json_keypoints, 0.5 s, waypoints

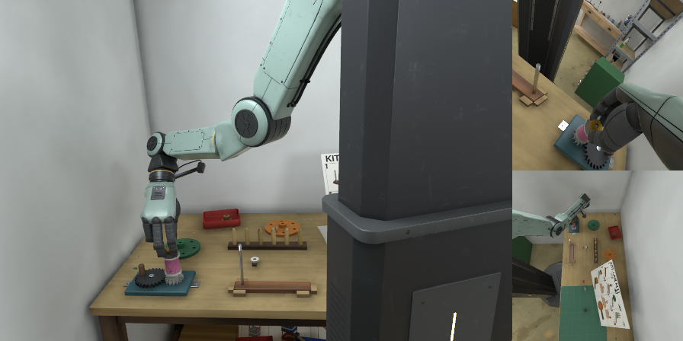R 380 336 870, 1 -1 -100, -96 27 -1, 18, tips 19 38 148, 32 75 150, 7 76 149, -13 48 73. Base. Camera -502 328 1321, 93 -24 -29, -26 -96 -5
{"arm": {"points": [379.5, 337.0, 989.9, 398.4, 331.0, 870.0, 362.0, 341.2, 869.8], "thumb": [19.5, 38.3, 147.9], "index": [31.9, 74.6, 149.9], "middle": [7.0, 75.7, 148.9], "ring": [-13.2, 48.5, 73.4]}, "base": [0.0, 0.0, 0.000]}

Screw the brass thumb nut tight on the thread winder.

{"arm": {"points": [377.9, 335.1, 989.8, 382.4, 324.6, 869.8, 374.3, 346.0, 869.8], "thumb": [22.6, 62.9, 138.6], "index": [29.0, 61.1, 145.7], "middle": [7.1, 65.1, 143.8], "ring": [-13.2, 49.7, 68.5]}, "base": [-0.1, 0.0, 0.000]}
